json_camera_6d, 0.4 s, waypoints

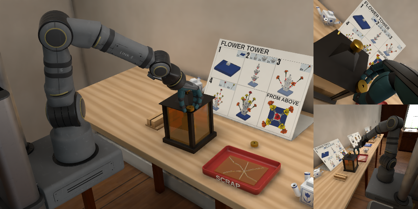R 111 9 1324, 10 89 45, 85 -31 43, 30, tips 13 17 105, 20 60 106, 5 60 105. Base. Camera 793, -10 -89 -45
{"arm": {"position": [0.111, 0.009, 1.324], "rotation": [-0.520, -0.340, 0.784, 0.848, -0.312, 0.428], "gripper": 0.030, "thumb": [0.013, 0.017, 0.105], "index": [0.020, 0.060, 0.106], "middle": [0.005, 0.060, 0.105]}, "base": [0.000, 0.000, 0.000]}

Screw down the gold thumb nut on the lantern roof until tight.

{"arm": {"position": [0.111, 0.009, 1.324], "rotation": [-0.520, -0.340, 0.784, 0.849, -0.312, 0.428], "gripper": 0.017, "thumb": [0.012, 0.024, 0.105], "index": [0.020, 0.054, 0.105], "middle": [0.005, 0.054, 0.105]}, "base": [0.000, 0.000, 0.001]}
